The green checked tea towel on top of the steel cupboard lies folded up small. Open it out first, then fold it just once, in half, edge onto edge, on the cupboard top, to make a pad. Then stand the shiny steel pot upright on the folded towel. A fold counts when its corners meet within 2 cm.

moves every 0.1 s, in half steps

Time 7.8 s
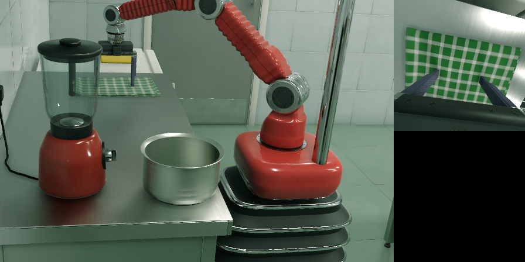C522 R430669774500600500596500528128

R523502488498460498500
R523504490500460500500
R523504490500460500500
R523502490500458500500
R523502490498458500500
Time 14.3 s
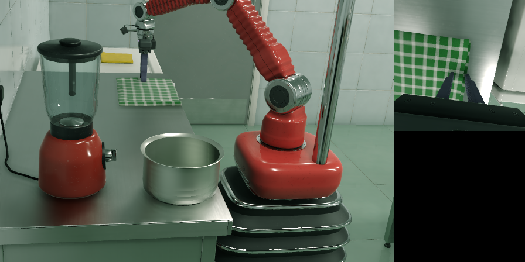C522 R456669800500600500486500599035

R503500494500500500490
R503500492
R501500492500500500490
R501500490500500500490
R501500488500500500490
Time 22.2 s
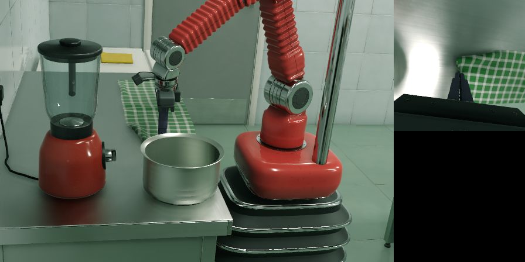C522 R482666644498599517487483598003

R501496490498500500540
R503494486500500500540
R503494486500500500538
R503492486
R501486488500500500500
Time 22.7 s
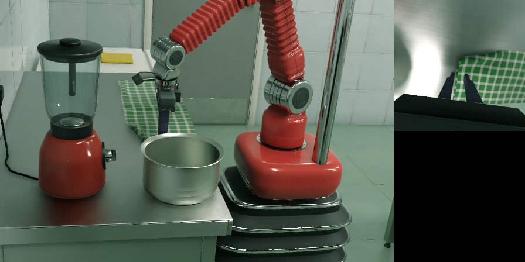C522 R483665641498599516487484598033

R503464492
R502444498500500500495
R512434505500504500500
R519442510500512500500
R523460510498524502500
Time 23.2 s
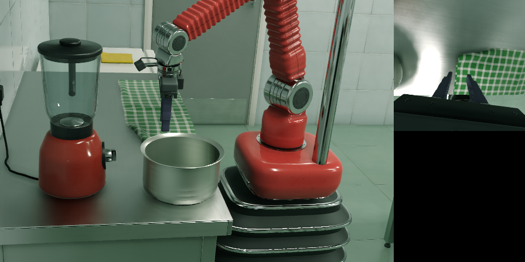C522 R484654640498599517488483598044

R517482508496534502500
R515492507496538502500
R516494505498540502500
R518494506498540502500
R518496506496540502500
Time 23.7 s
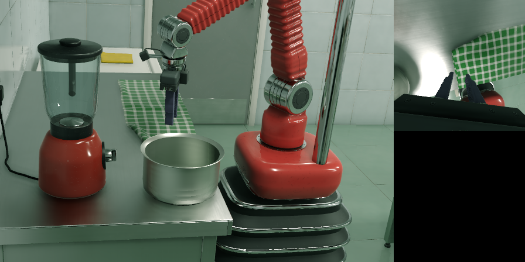C522 R489650642501599514518486597037

R517498508496540504500
R519498508498540504500
R519498508498540502500
R521498510496540502500
R521498510496540502500
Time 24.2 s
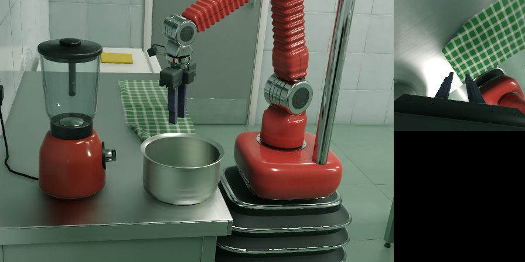C522 R494651644503599510554490584037

R521498508496540504500
R521500508496540504500
R521500508498540502500
R519498508498540502500
R517500508496540502500
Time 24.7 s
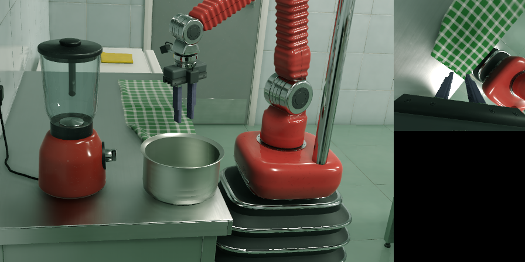C522 R499651646503600506580494560037

R517500508496540504500
R517502508496540502500
R516502505498538502500
R514504505498540502500
R512504503498540504500
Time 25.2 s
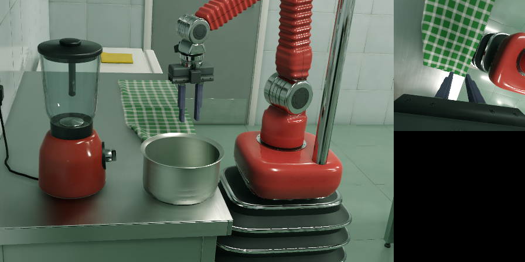C522 R503652648502600502596497529037

R514508505496536504500
R519524508498524502500
R521546510498512500500
R515558507500504500500
R508556505
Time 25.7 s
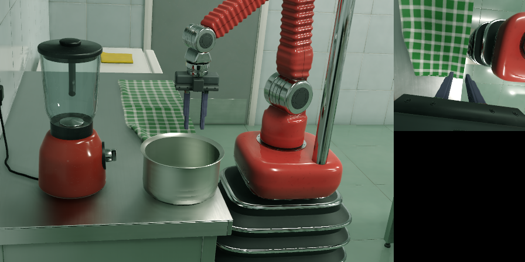C522 R507660650501600499599499511037

R502534500
R500512500
hold
hold
hold
R500500500
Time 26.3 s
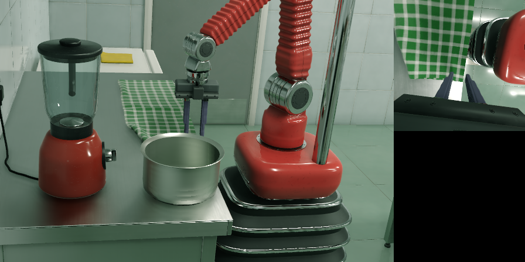C522 R507665650501600500599499511037

R500504498500498500500
R500508498500498502500
R500508498500498502500
R500506498
R500506500
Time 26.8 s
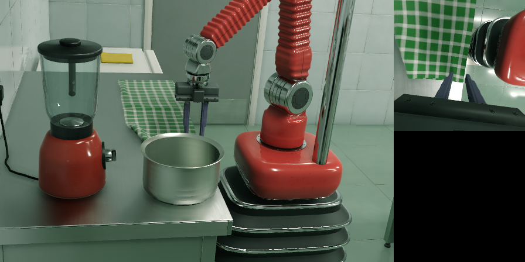C522 R507667649500600500599500512037

R500506500
R500506500
R500506500
R500506500
R500504500
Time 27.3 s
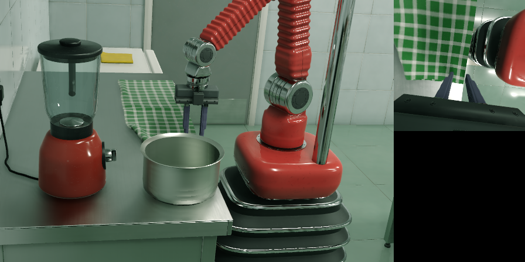C522 R507669649500600500599500512037

R502504500
R502506500
R502506500
R500498500
hold
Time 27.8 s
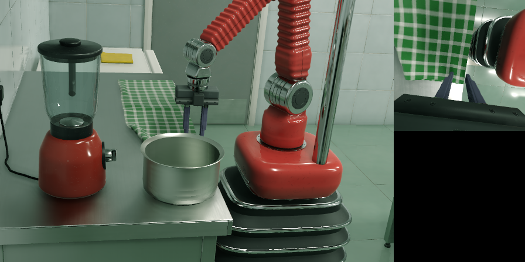C522 R507670649500600499599500512037

R500498500
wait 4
R502500502
R502500502502500500500
hold
R500500500500500500493
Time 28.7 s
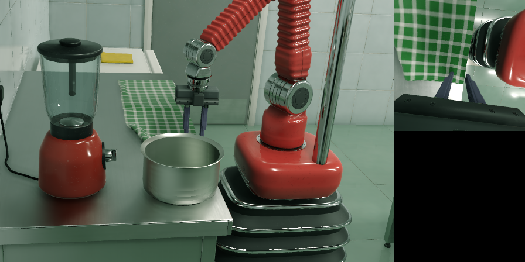C522 R507670649500600500599500512038

R498500500
R494500499500500498487
R492500499
R492500499500500500480
R492500499
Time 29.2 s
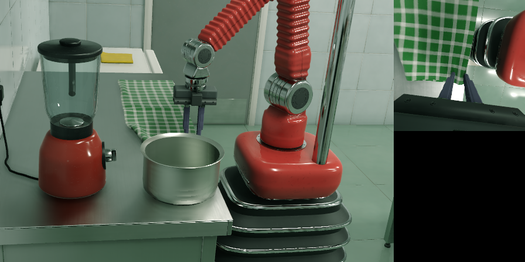C522 R506670649500600500599500512028

R492500499500500500490
R490500499502500500491
R492498499500500500493
R492500497
R492500499500500500495
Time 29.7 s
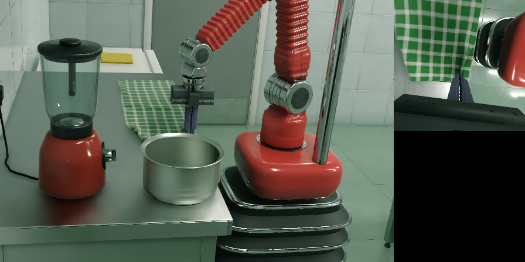C522 R504670649500600500599500512003

hold
hold
hold
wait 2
R494480499
R488462499
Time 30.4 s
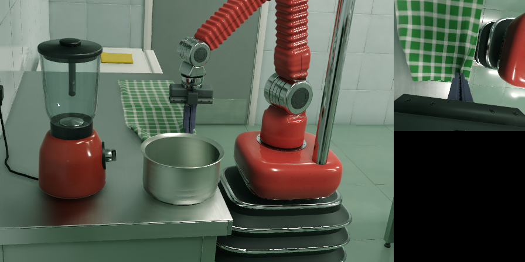C522 R502668649500600500599500512002

R484452499
R486458499
R492472499
hold
hold
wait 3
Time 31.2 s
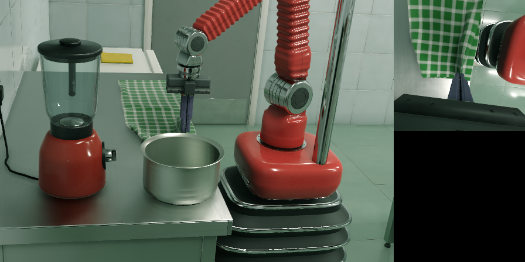C522 R500661649500600500599500512002

R486476501
R470454501
R446442499500500498500
R430448500
R414464501
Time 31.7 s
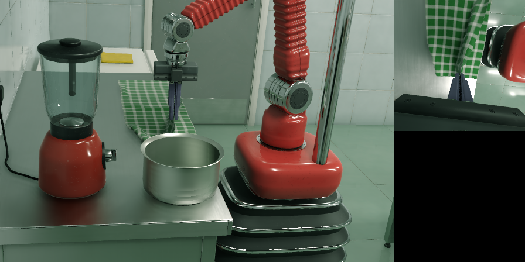C522 R490652649501600500599499512002

R407484502
R406512500
R410530500
R420550501
R432562500
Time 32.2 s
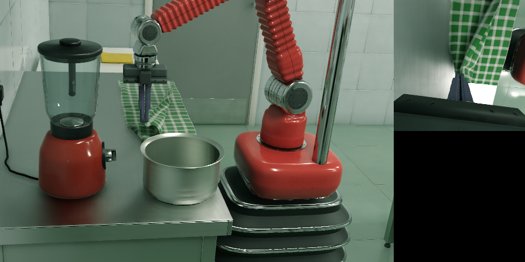C522 R468655649501600500599499512002

R450562500
R468552501
R484530501
hold
hold
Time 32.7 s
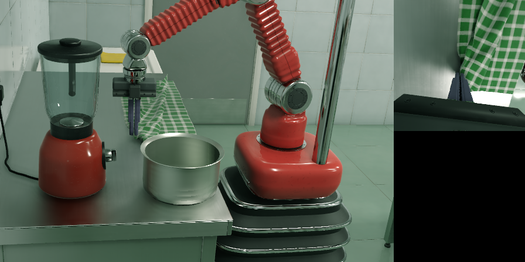C522 R460666649501600500599499512002

hold
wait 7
R498498500500500500522
R494498499500500500540
R492498499500500500540
R492498497500500500540
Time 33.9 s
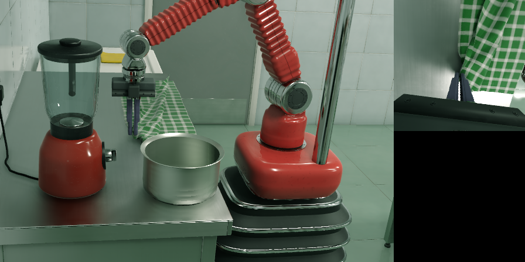C522 R459666649501600500599499512010

R492496497500500500534
R492490499
R496466500
R500442504
R504428522500500502494
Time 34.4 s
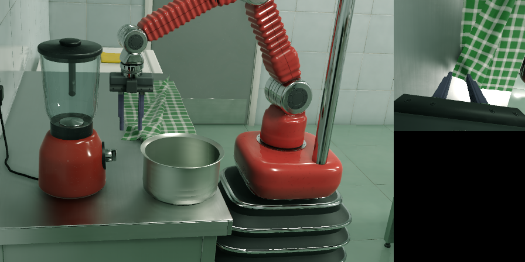C522 R458662649501600500599499512044

R506432549
R511454581
R515478602500498498500
R516494616
R516496616
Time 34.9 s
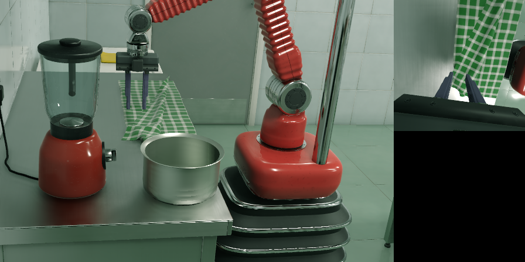C522 R461651669500600500599500513038

R516498618
R516496616500498500500
R516498616
R516496616
R516498618
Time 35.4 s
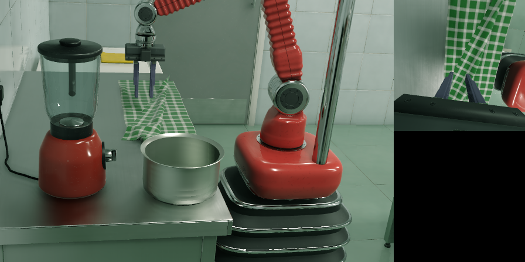C522 R464651698500600499599500514038

R516496618502498500500
R516498616
R516498616
R516498616
R516498616
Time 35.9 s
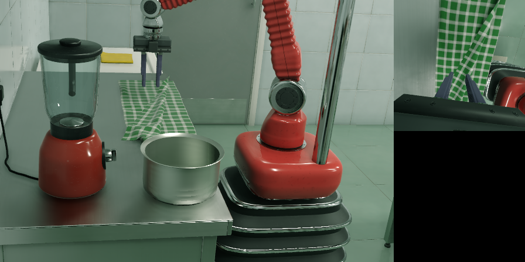C522 R468651724500600499599500515038

R516498616502498500500
R516498618
R516498618
R514498616
R514498616
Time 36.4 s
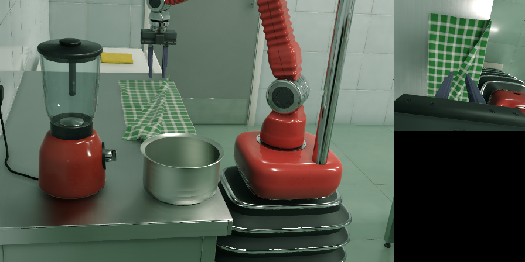C522 R472651753500600499599500516038

R514498616502498500500
R516498616
R516498616
R516502616
R515510610502498500500
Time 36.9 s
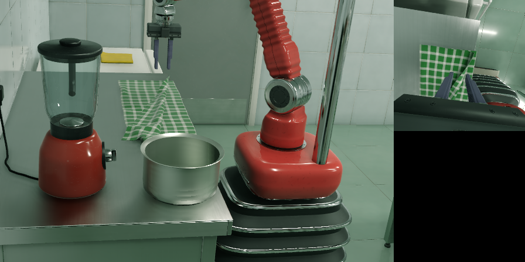C522 R476651785500600499599500517038

R511530583
R507550555
R504560524
R503556508
R500534500
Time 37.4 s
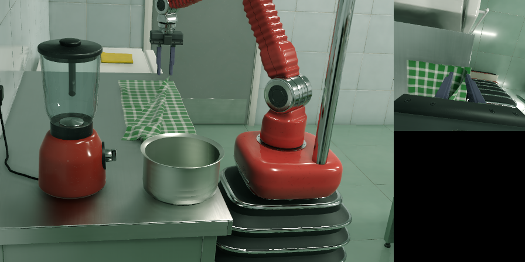C522 R478663798500600500598500518038

hold
hold
hold
R502500498500504500500
R504502496500510500500
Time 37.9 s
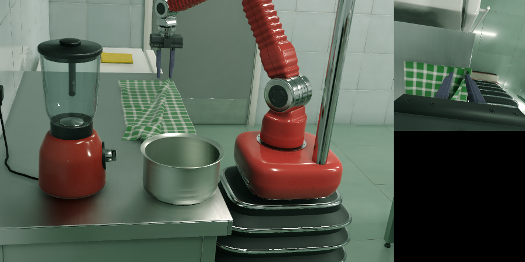C522 R478665798500600500599500516038

R506504495500514498500
R509504493500516498500
R509506493500516498500
R508506495500512500500
R504506496500508500500
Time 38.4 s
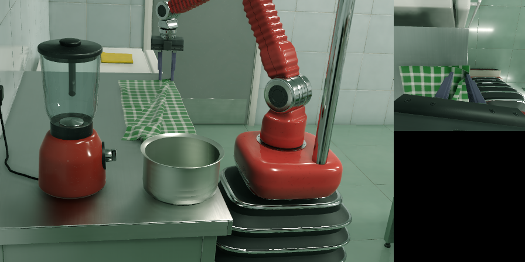C522 R480667796501600500600499504038

R502506500
R500506500
R500506500
R500504500
R500506500
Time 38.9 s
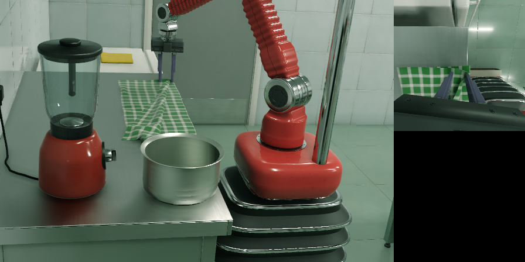C522 R480668796501600500600499503038

R500506500
R500506500
R500506500
R502506500
R500498500
